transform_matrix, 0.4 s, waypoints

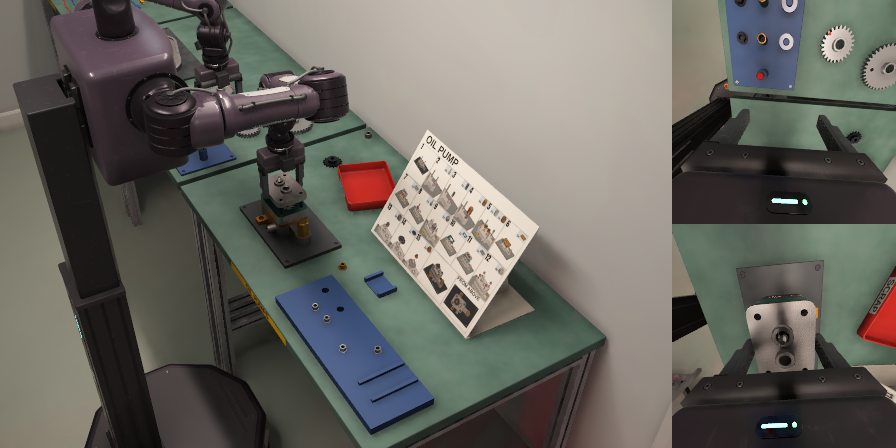R 393 25 96, 0 0 -100, 100 2 0, 84. L 371 355 171, 0 0 -100, 100 1 0, 98. Base. Camera -247 -1406 1256, 37 68 -63, 87 -49 0
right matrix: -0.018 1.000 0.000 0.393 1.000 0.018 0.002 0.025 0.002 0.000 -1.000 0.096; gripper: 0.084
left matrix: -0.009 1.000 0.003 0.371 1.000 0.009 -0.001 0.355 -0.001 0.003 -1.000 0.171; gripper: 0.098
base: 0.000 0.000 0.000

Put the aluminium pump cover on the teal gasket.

right matrix: -0.018 1.000 0.000 0.393 1.000 0.018 0.002 0.024 0.002 0.000 -1.000 0.086; gripper: 0.074
left matrix: -0.009 1.000 0.003 0.371 1.000 0.009 0.001 0.355 0.001 0.003 -1.000 0.171
